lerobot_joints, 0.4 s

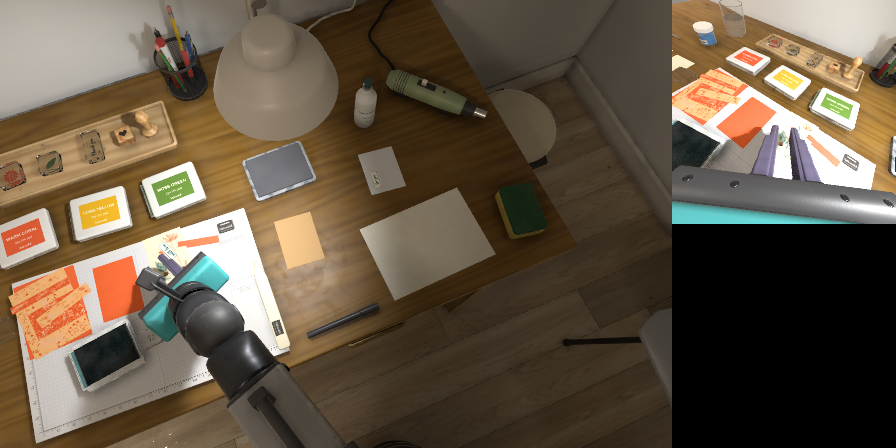R joints -64 77 102 11 -31 165, 383 728 56, 23 69 -69, 95 -32 0, 19. Torso joints 606. Camera 295 370 900, 31 12 -94, 38 -92 1
{"j1.pos": -63.5, "j2.pos": 77.3, "j3.pos": 102.3, "j4.pos": 10.6, "j5.pos": -31.4, "j6.pos": 165.4, "grip.pos": 15, "t1.pos": 606.4}

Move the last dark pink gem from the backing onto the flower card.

{"j1.pos": -63.2, "j2.pos": 81.7, "j3.pos": 65.5, "j4.pos": 9.9, "j5.pos": -35.8, "j6.pos": 166.3, "grip.pos": 66, "t1.pos": 606.3}
